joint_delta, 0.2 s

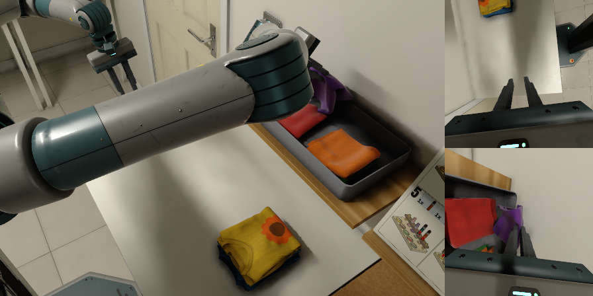R joints 112 25 -125 93 -129 50 2, 846 -152 510, 78 0 -63, 63 0 78, 8. L joints 56 61 -64 136 -109 84 -20, 456 245 341, 14 -20 -97, -99 0 -15, 30. Torso joints 942. Base. Camera 175 -717 1115, 37 58 -73, 84 -54 0

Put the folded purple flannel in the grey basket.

R521504489527547506488497 B500500500
